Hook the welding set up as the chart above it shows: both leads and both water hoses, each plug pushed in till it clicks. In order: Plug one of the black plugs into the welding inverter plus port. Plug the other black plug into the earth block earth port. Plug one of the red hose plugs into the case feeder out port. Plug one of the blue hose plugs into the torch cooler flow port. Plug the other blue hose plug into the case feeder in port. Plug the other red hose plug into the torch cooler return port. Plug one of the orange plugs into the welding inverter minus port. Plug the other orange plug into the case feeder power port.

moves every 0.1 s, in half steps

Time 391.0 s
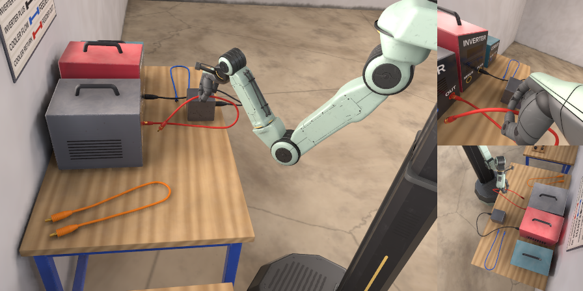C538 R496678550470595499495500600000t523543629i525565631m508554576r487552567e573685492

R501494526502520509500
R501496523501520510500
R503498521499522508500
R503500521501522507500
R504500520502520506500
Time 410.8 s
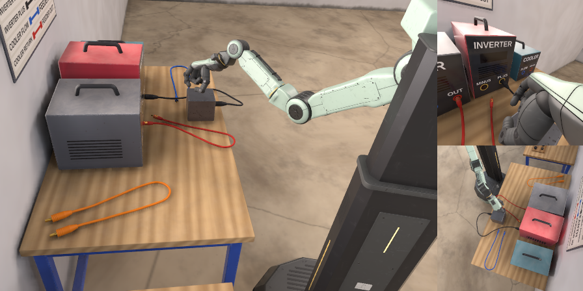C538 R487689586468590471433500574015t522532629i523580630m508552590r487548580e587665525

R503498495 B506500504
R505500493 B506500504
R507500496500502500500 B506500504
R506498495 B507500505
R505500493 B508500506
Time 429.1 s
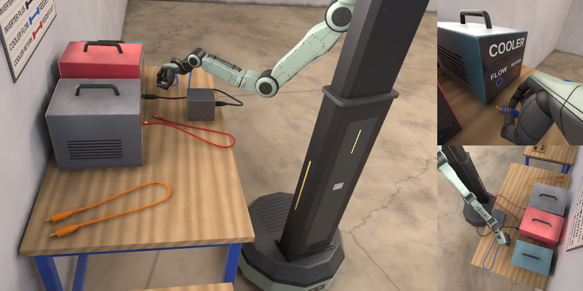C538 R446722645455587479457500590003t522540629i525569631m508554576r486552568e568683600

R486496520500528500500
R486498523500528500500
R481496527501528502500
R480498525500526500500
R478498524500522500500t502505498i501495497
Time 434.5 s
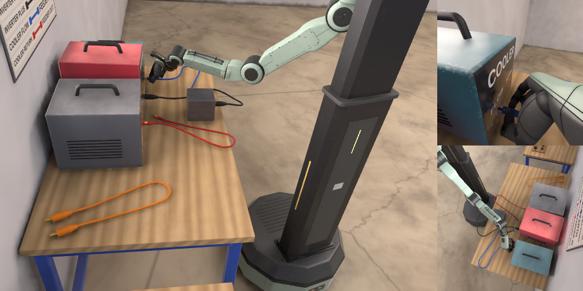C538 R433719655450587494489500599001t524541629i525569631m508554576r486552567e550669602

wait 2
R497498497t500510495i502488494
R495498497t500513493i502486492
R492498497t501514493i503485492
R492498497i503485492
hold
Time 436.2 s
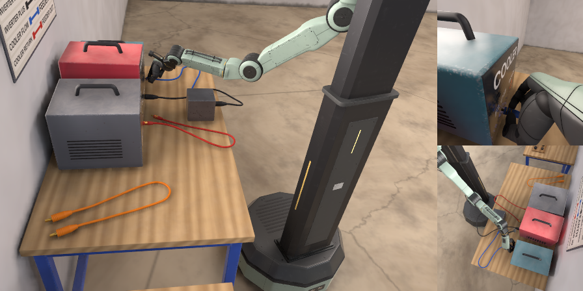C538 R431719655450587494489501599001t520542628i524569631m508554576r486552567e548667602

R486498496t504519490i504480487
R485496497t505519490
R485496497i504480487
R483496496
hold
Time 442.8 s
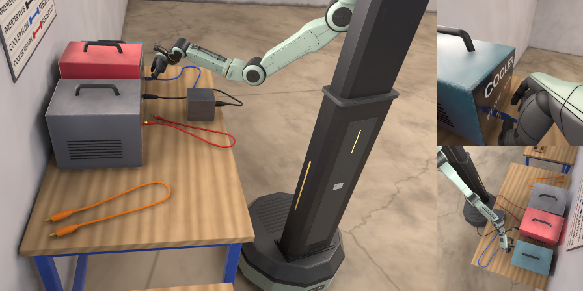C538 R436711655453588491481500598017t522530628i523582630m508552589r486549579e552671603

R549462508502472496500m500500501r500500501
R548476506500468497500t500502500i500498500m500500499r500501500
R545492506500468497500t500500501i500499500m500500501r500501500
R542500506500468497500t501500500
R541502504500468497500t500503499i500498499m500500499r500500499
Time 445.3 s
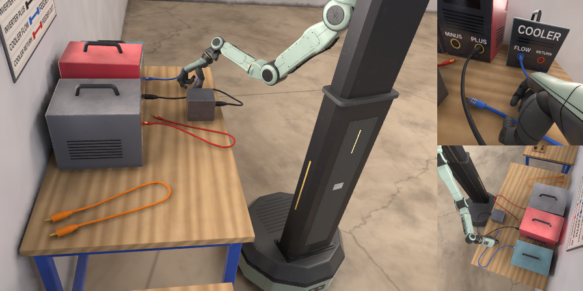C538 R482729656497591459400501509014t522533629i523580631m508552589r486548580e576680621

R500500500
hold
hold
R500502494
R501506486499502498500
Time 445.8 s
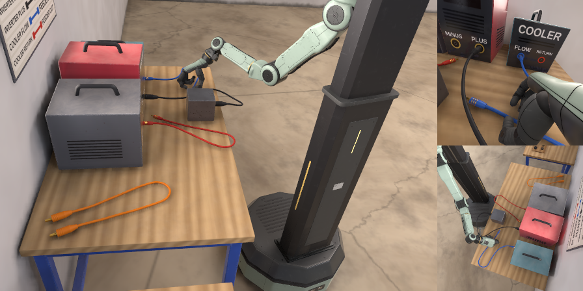C538 R482729655497591459400501510014t522533629i523580631m508552589r486548580e576680621

R503508479499504498500
R505508475502506499500
R505508472
R502502472500502500500
R501502473
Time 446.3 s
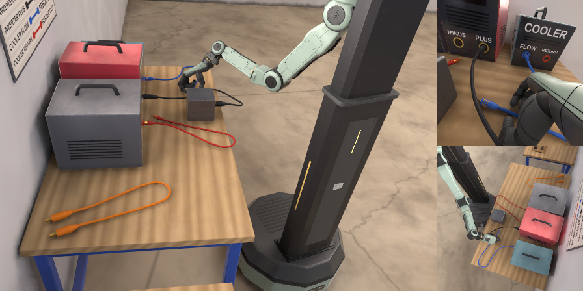C538 R483731649496592460401502513014t522533629i523580631m508552589r486548580e579684615

R498502473
R498502470
R498500473
R498500473
R496500471
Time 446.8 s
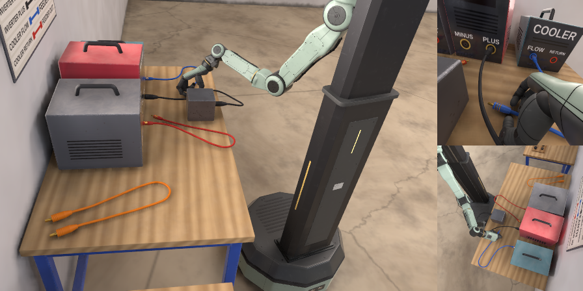C538 R482731641496592460401502513014t522533629i523580631m508552589r486548580e581687610

R495500473
R493500477
R496500483
R497500487
hold
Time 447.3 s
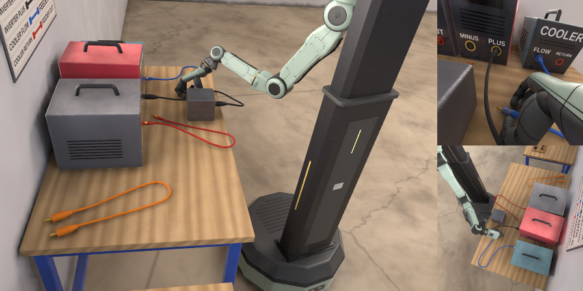C538 R481731635497591460401502513014t522533629i523580631m508552589r486548580e582688608

hold
R500500500
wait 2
R501502502500502503500
R501504502
R501506502500500503500
R500504500
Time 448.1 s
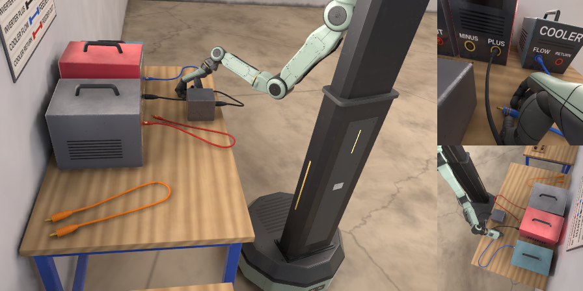C538 R481732635495591460401500514014t522533629i523580631m508552589r486548580e583688607

R500504500
R500504500
hold
R500504500
hold
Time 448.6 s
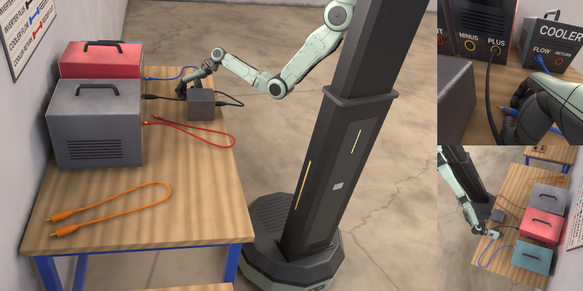C538 R481732635494591460401500514014t522533628i523579631m508552589r486548580e583688607

R500500500m500500501
hold
hold
hold
Rm500501500
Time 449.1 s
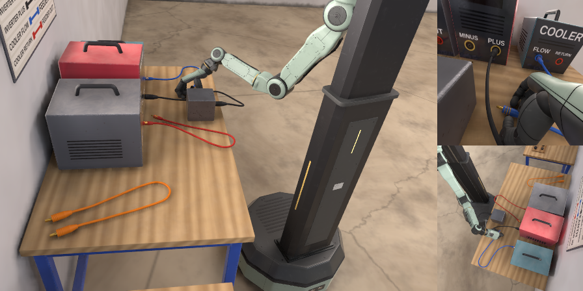C538 R481732635494591460401500514014t522533629i523579631m508552590r486548580e583688607

Rt500500501
hold
hold
hold
Rt500501500i500499500
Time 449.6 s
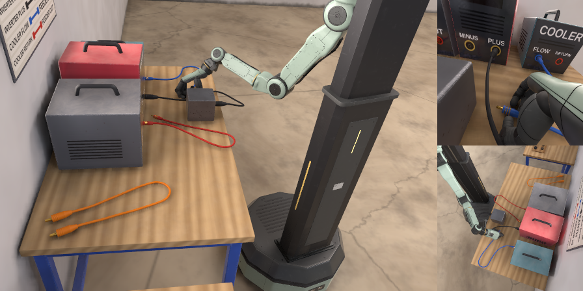C538 R481732635494591460401500514014t522533629i523579631m508553590r486548580e583688607

Rt500504500i500496500
Ri500495500m500499500
R500502500t500504500i501495500
Ri501495500
Ri501495500
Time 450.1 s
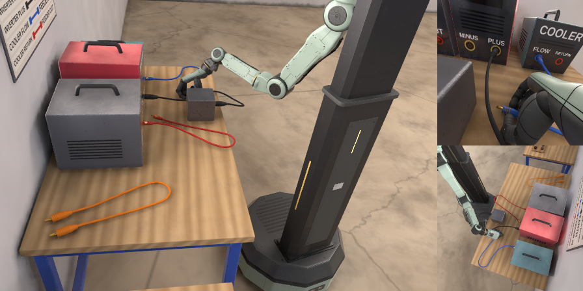C538 R481732635494591460401500514005t523538629i524573631m508552590r486548580e583688607

Rt499502500i500495500
Rt499502500i500495500
Rt500500499i500498499
Rt500503498i501495497m500500497r500500497
Rt500504498m500500496r500500496
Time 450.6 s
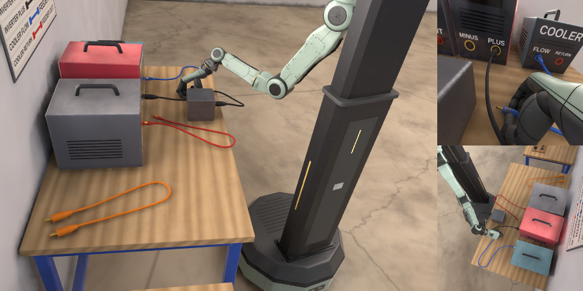C538 R481732635494591460401500514003t523538628i524569631m508552589r486548579e583688607

Rt500503500i501497499
Rt500502500m500500496r500500497
Rr500501497
Ri500497499m500500497
Rt500503499
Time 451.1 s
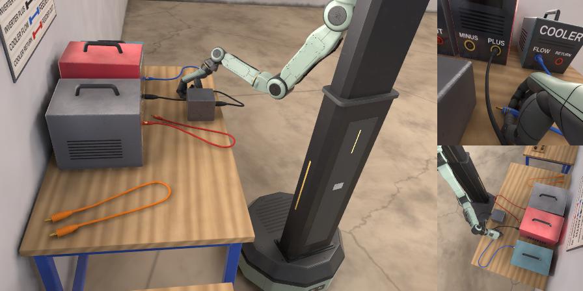C538 R481732635494591460401500514003t523539628i525569631m508552583r486549573e583688607

R494494500t500505498i500495497m500501498r500501498
R486486502t500504499i501495498m500501497r500501497
R470480502m500500497r500501497
R456480501m500500497r500501497
R451480498500502500500m500501498
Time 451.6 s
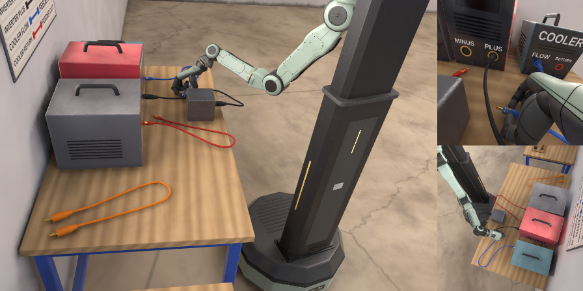C538 R473728636495591459401500514003t522539629i525569631m508553578r486551569e578686609

R451478492500504500500t501506498i501494497m500501498
R457470487m500501498
R462460480t500505498i500495498r500501499
R468454478498500501500
R468452478i501495498
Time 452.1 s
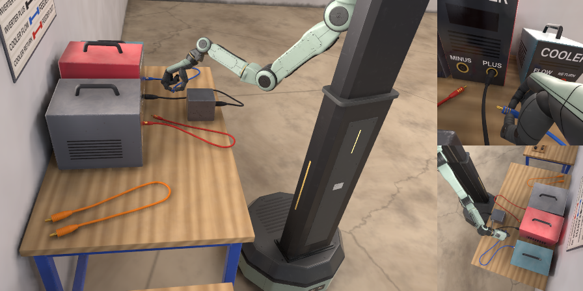C538 R462718631494591459401500515003t522539629i524569631m508554576r486552568e569681610

R472460479498500501500r500499500
R476472478498502501500i501495497
R484482472
R493486464498502501500
R502490453498504501500t500506498i501494497r500501500
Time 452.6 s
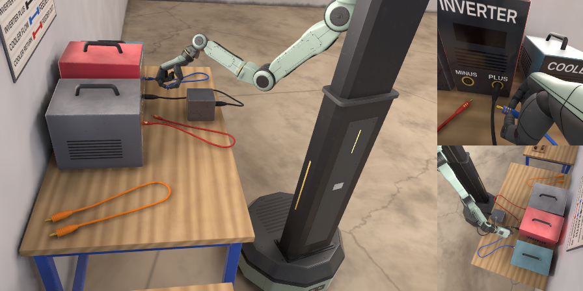C538 R457712623492590458401500517003t522539629i524569631m508554576r486551568e566680608

R509492442500504500500i501493497
R512492434499504498500t501508497i502492496
R512494431497504500500
R513496433t501510496i502491495
R512496437500502500500r500500499
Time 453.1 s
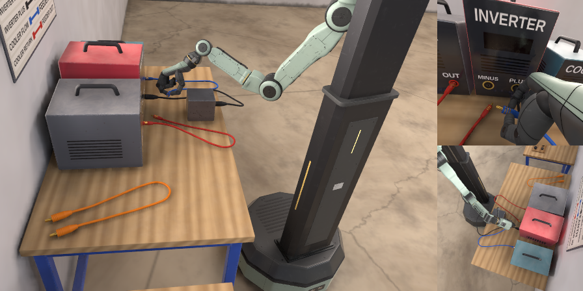C538 R460710605491590458402500521002t522539629i525568631m508554576r486552568e572686598

R507498441498506501500
R507500441497512500500
R506500439497514500500
R506500439498514501500
R507502438498514501500
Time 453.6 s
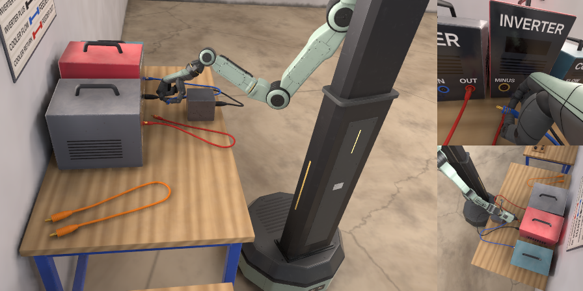C538 R462710588485589458406499533002t522540629i525568631m508554576r486552567e579690590

R507500441497514500500
R509500442497514500500
R507502444498516501500
R505502448498516501500
R505500451498514501500
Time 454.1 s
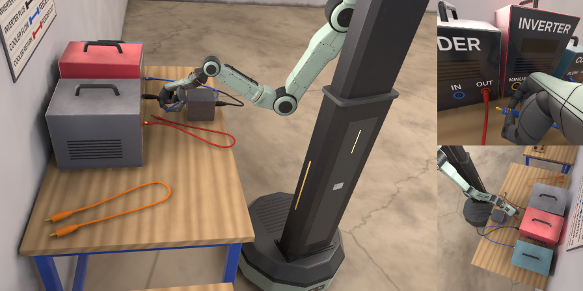C538 R463710572478588459412499547002t521540629i525568631m508554576r486552567e584693582

R502502453497516500500t502508496m500500499
R501502455498520501500t502506498i500494497
R500500457500522500500t502504499i500496498
R500500457500524500500t503505498i501495497
R502502459498524501500t503504498i501495498m500500501r500500501
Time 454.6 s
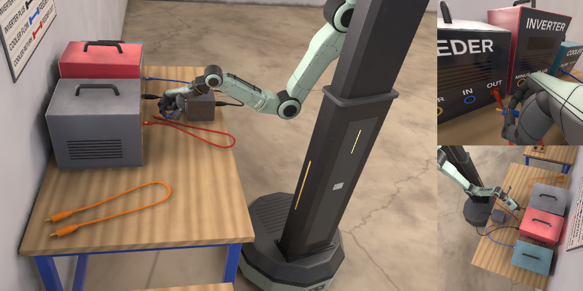C538 R463711560469588463423500564003t521539629i525568631m508554575r486552567e586693576

R503504461498524501500
R503504463500526500500
R501504465500526500500t502505498
R498506467498524501500t502507497i501494497
R495506470498524501500i501493496
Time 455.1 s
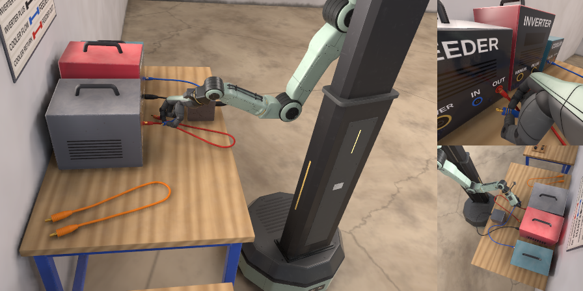C538 R463712551460587471441500581003t521539629i525568631m508554576r486552568e585693570

R494508471500524500500t502508497i501492496
R491506474500524500500t503509496i502491495r500500499
R489506478500526500500t503510496m500500499
R487508482500526500500
R484510485499524498500
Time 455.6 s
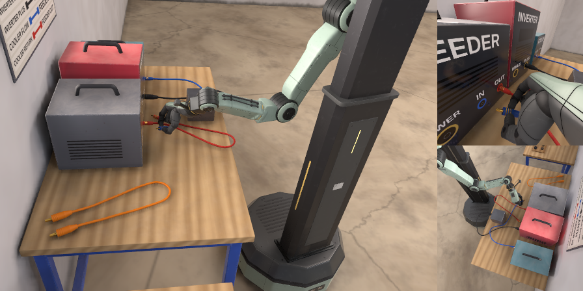C538 R460714546453586481462500592003t521539629i525568631m508554575r486552567e579689563

R484512487499524498500
R484516487500526500500
R484518487500526500500
R485518486499524498500
R485518486499520498500
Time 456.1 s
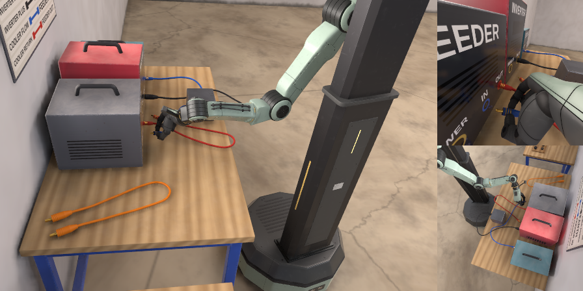C538 R456719543450586491482500598003t521539629i525568631m508554575r486552567e570683556

R488514489502516499500
R492510494502514499500
hold
R499500498
hold
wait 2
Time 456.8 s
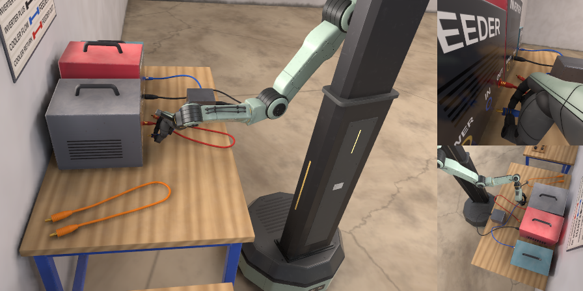C538 R454721542450587496492500600003t521539629i525568631m508554575r486552567e565679553

hold
R496500501
R491500502
R490498503
R488498505
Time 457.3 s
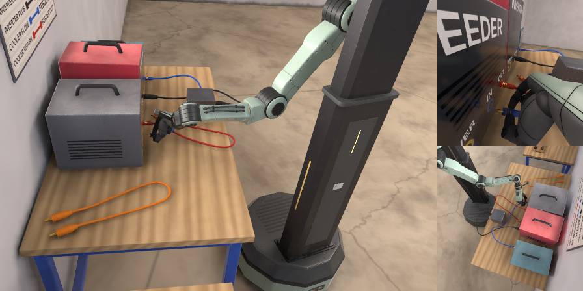C538 R452721542450587496492500600003t521539629i525568631m508554575r486552567e564678553

R487496503
R488498505t505510495
R493498504
R494498502
hold
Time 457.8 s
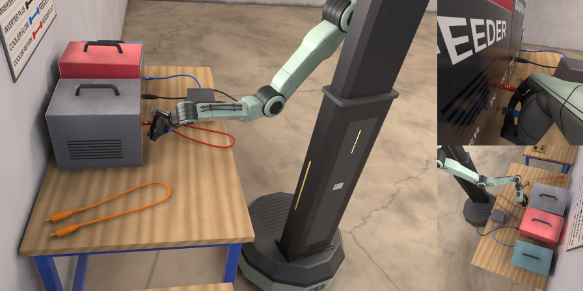C538 R450720543450587496492500600003t523539629i525568631m508554575r486552567e562677553

hold
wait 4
R500502497
hold
R497500497
R496500498
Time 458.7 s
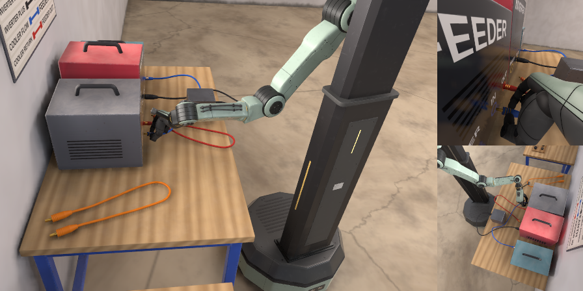C538 R450720543450587496492500600003t523539629i525568631m508554575r486552567e562677552

R496500498
hold
R497500500
R496500498
R496500498
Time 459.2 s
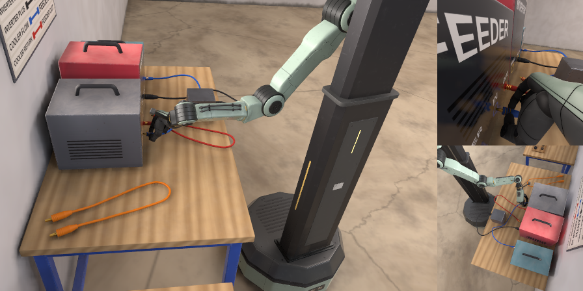C538 R449721543450587496492500600003t523539629i525568631m508554575r486552567e561676552

R496500498t503510495i501492496
R497500500
hold
R497500500
R497500500
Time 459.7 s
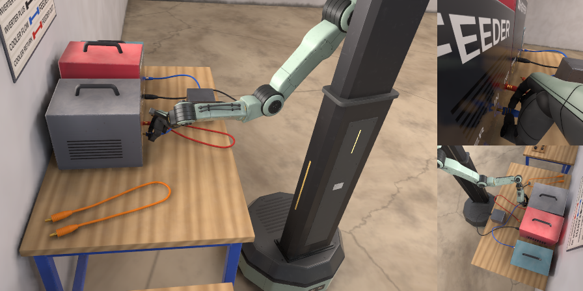C538 R448720543450587496492500600003t522539629i525568631m508554575r486552567e560676552

R497500500
R500500500
hold
hold
hold
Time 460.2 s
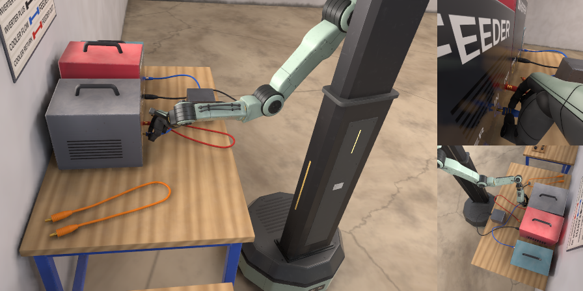C538 R448720543450587496492500600003t522539629i525568631m508554575r486552567e560676552

hold
hold
hold
R497500500
R496500498
hold
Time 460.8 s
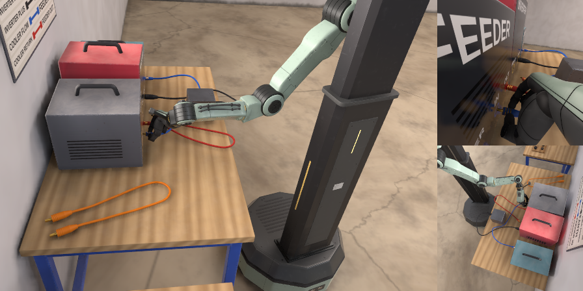C538 R448720543450587496492500600003t522539629i525568631m508554575r486552567e560676552

R496498495
hold
R498496494
R496494493
R497494490
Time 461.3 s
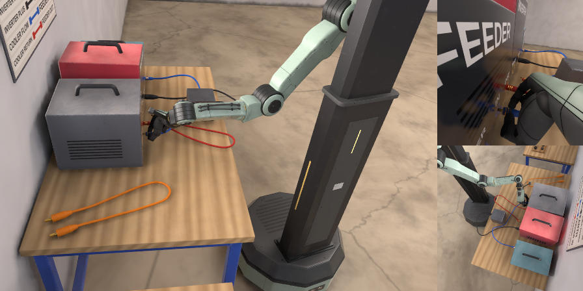C538 R448719542450587496492500600002t523540628i525569631m508554575r486552567e560675552

R498496491t501509496i501490495
R499498493
R498498494
hold
hold
Rt501510495i502488494m500500501r500500501
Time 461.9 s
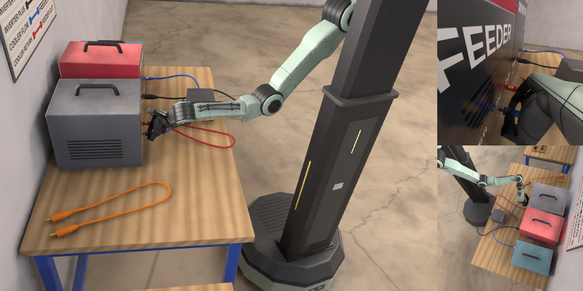C538 R448719542450587496492500600002t523541628i524569631m508554575r486552567e560675551

R495500494498498501500t501515493i503484491
R493498492498496504500t502516492i504483490
R495498494
R495500494500496503500i501482490
R496500495500496503500m500500499
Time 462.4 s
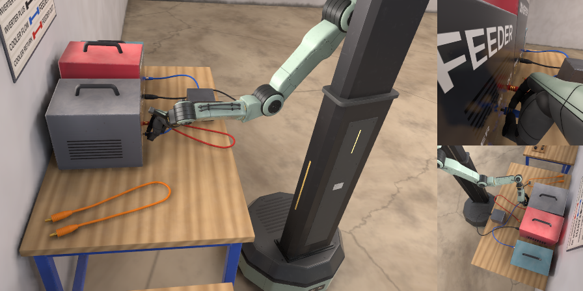C538 R447719541448585494489500599001t521542628i524569631m508554576r486552568e560676552

R495500494500496503500r500500499
R492500494
hold
R495500494
R492500494
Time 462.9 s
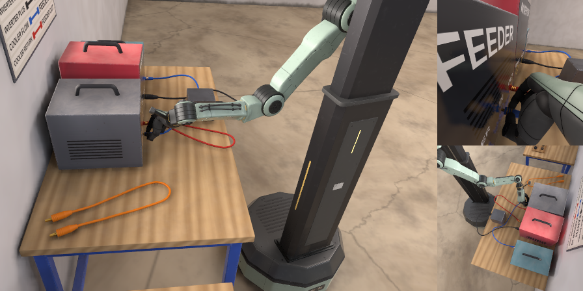C538 R446719541448585494488500599001t521542628i524569632m508554575r486552567e561676552

hold
R491500492
hold
R489500494
hold
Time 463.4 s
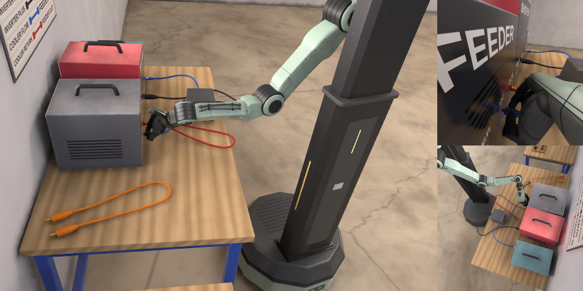C538 R446719541448585494488500599001t520542628i524570632m508554575r486552567e560676552

hold
Rt504517491i504479488
R488500492t505520489i505478486
R485500492i505477486
R483500493i505477485
R483500493
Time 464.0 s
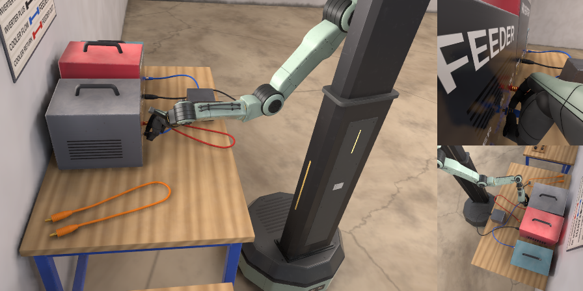C538 R446719541447585494488500599000t519542628i524570632m508554575r486552567e560675552

hold
R483500493
R483500493
R483500493
R483500493
R482500492
